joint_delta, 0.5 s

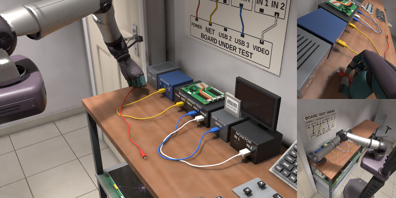R joints -23 85 36 56 105 -82 -14, 575 265 21, 21 0 -98, 1 -100 0, 0, tips 20 35 106, 19 54 108, 7 45 62, -10 43 56, -22 42 51. Torso joints 852. Base. Camera 45 -872 637, 39 79 -47, 88 -47 -5

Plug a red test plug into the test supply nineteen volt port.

R492534520397542439426499t501510496i501492495r500500500l500500500 B500500500
